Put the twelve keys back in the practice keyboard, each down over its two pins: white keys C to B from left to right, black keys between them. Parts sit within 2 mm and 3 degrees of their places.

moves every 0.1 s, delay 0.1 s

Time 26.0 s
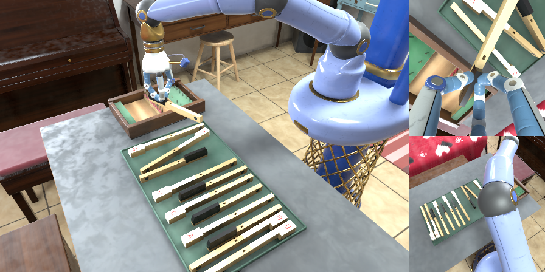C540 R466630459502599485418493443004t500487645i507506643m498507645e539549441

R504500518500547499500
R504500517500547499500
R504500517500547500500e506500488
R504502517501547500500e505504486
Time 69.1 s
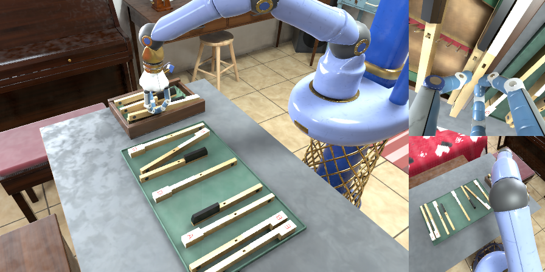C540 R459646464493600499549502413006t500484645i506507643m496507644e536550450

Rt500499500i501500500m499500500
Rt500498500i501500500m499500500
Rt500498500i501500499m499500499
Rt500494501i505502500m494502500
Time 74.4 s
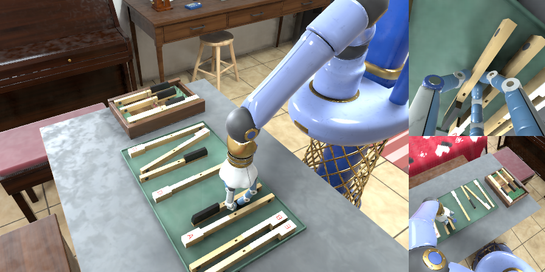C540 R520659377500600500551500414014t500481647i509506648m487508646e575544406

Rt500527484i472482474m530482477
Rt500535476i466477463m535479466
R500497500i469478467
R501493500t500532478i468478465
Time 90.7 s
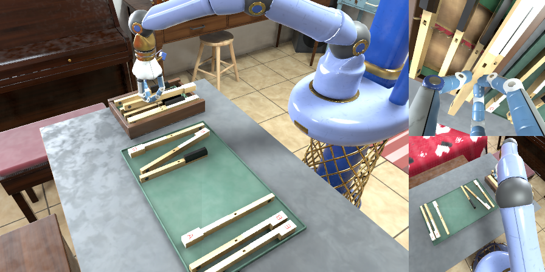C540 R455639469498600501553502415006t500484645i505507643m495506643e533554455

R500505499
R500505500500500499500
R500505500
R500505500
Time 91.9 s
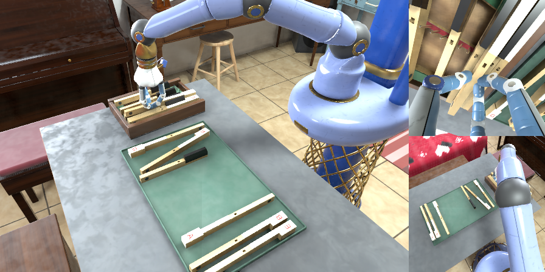C540 R455646469496600500553502415006t500484645i505507643m495506643e532555455

R501502501498500502500
R501502500
R500502500499501501500
R500501500
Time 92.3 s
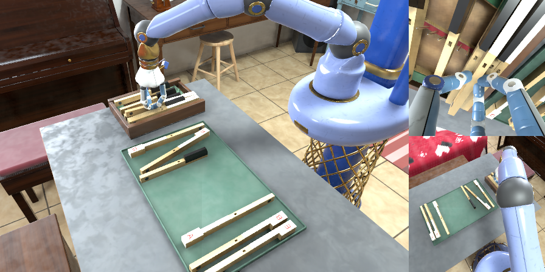C540 R455647470494600498552502415006t500484645i505507643m495507643e533554455

R500501500500500500500
hold
Rt500528482i473481473m527481473
Rt500514493i486490490m514490490
Rt500499500i500500501m501500500
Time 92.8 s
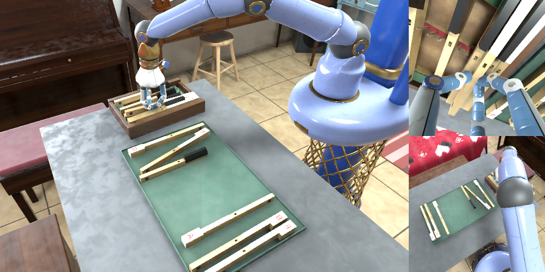C540 R455647470493600498552502415006t500484645i505507643m495507643e533554455

Ri501500500m499500500
Rt500498500i501500500m499500500
Rt500498500i501500499m499500499
Rt500496500i503501499m497501499
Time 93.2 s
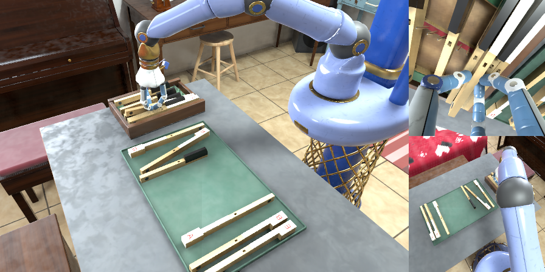C540 R455647469493600498552502415011t500482645i507509644m493509644e533554455

Rt500496500
Rt500495500
Rt500496501i501500500m499500500
Rt500495502i503501501m497501501
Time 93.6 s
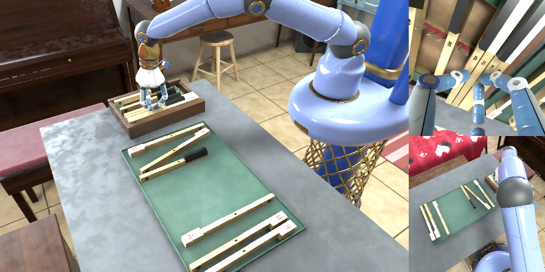C540 R455647469494600498552502415016t500479644i510510643m491510644e533554455

R500495500t500494502i507502502m493502502
R501489499t500493502i508502502m492502502
R506482488t500498501i507501502m493501502
R513478473t500503500m495501501
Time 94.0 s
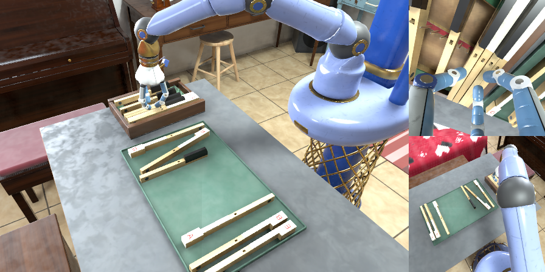C540 R456642467493600498553501415029t500472646i517511645m483511645e535550454

R520483458i503500501e520479474
R525494447t500503500m498500501e522482467
R528500442e522486467
R528502442
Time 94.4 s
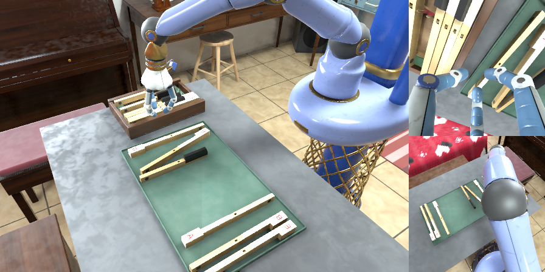C540 R466638445493600498552502415030t500476646i519511646m480512647e544542441

R528502442500500498500
R528501441
R528501441501500498500e521499471
R529501441e521502471
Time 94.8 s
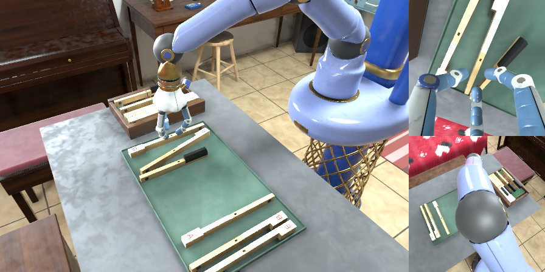C540 R478639419495600499552501415030t500477646i520511646m480511647e553540428

R528502441500501499500e520503474
R528502442e518505476
R528502443500500498500e517508477
R528503442e516511477
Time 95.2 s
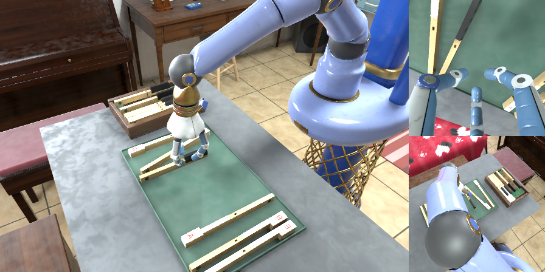C540 R490640393497600499552501414030t500477646i520511646m480511647e562542417

R528503441500500499500e515513477
R529502441e514515477
R529502441500500499500e513519478
R528502442e510523479
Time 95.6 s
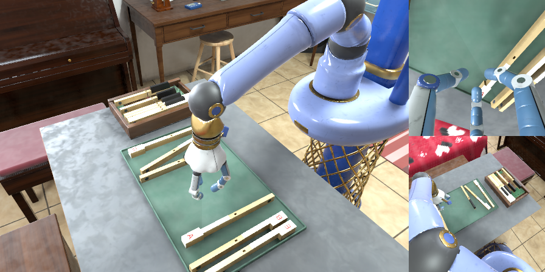C540 R502641367498600500551501414030t500477646i520511646m480511647e568549407

R527507444499501499500e507527480
R525513448499501499500e503532482
R521517457499500499500e501533484
R517519467
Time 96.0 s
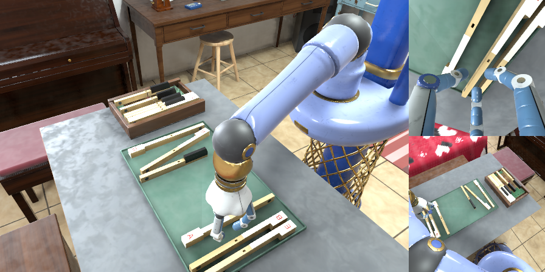C540 R513646344499600501551501414030t500477646i520511646m480511647e570563398

R511516478
R505511487
R502505494
hold
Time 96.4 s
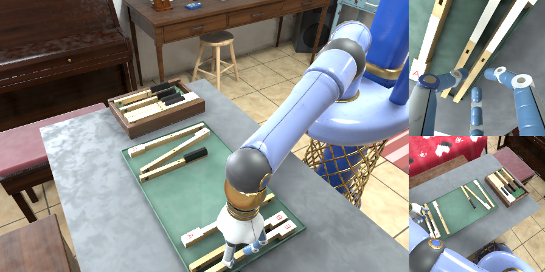C540 R516651337499600500551500414030t500477646i520511646m480511647e569570396

R500500500
hold
hold
R499504499
R497509498501500499500
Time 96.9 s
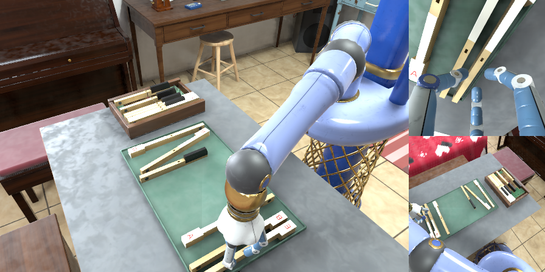C540 R516652337499600500551500414030t500477646i520511646m480511647e569571396

R497513498
R499514499
R500512499
R500509500t500501500m502499500
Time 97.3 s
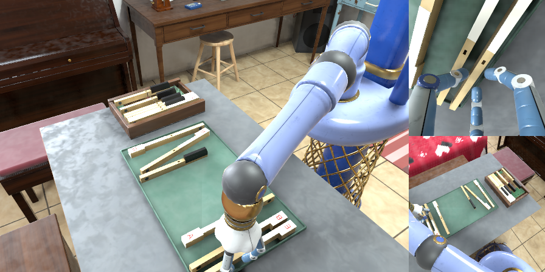C540 R515657336500600501551500414030t500477646i520511646m480511647e567578396

R499505501t500504500i496498500m505497499
R499501501t500504500m505497499
Rt500504500m505497500
R500500501t500504500i496498500m504498500
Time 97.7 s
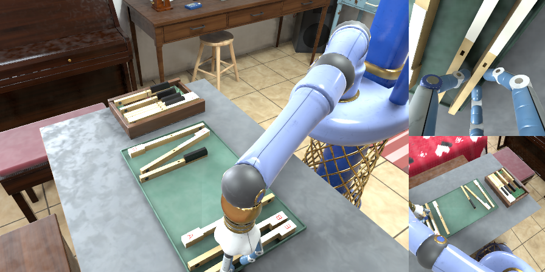C540 R515659336500600500551500414021t500481646i516509646m485509646e567578396

Rt500504500i496498500m504498500
Rt500499500m499500500
Rt500499500i496497500
Ri496497500
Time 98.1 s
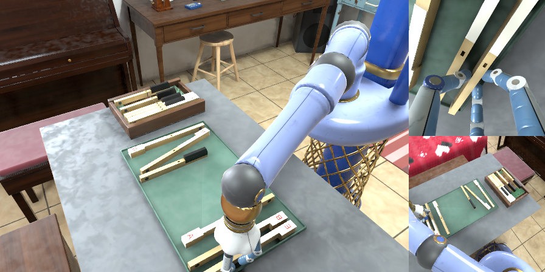C540 R515659336500600500551500414018t500481647i513508647m486509647e567578396

R500498500i496497500
R500495500i495496500
R500490500i497497500
R501484501t500511495i488492492m512493493
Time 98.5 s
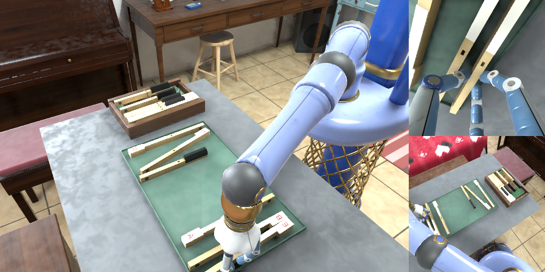C540 R515657336500600500551500414017t500480647i509506648m485509647e567576396

R501476501t500524487i475484478m527484481
R501471501501500499500t500534478i466478464m536479468
R502468503t500534477i471478468
R503468506t500532478i469479466
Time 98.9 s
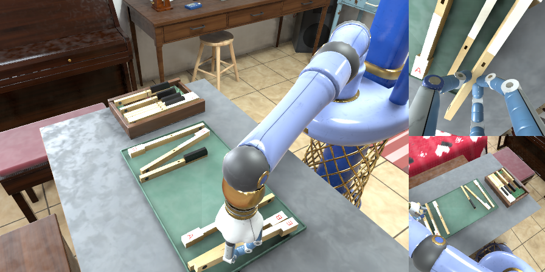C540 R515645337501600501551500414006t500483646i503506644m494506642e568570397

R504473506
R503482505t500531479
R502491503
R501496501
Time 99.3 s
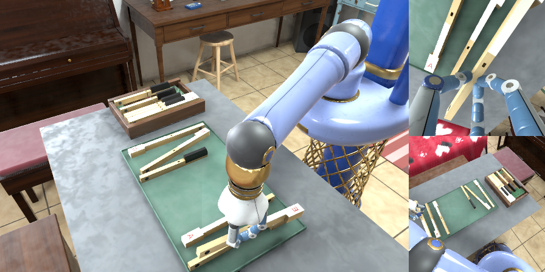C540 R517637339501600501551500414006t500484645i503506644m494506642e570562399

hold
hold
R497499506501500498500
R493498514502500497500
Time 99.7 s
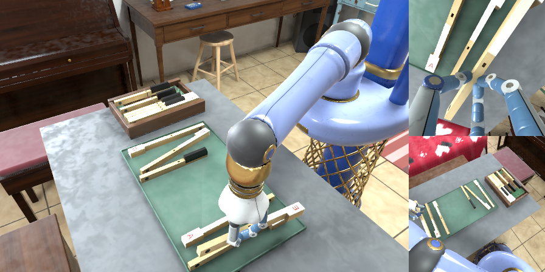C540 R516636340502600502551500414006t500484645i503506644m494506642e569563399

R486498525503500497500
R481497537503499496500
R476498547503499495500e488487513
R473499553504499495500e487489515
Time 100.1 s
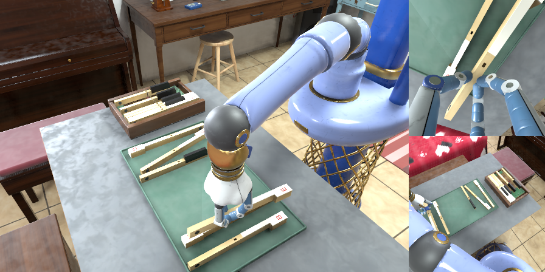C540 R509636356508599506552501414006t500484645i503506644m494506642e565558404

R473499554e488485516
R473500556e489482517
R473499555e489484518
R473499555501499500500e487487518
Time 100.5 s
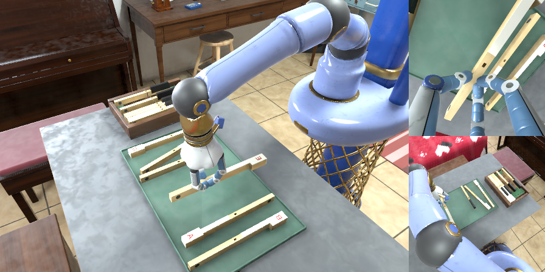C540 R497636380511599508552501415006t500484645i503506644m494506642e560551412

R473499555i470478467e486490519
R473500555e484493520
R473499555501499500500e484496520
R473499555
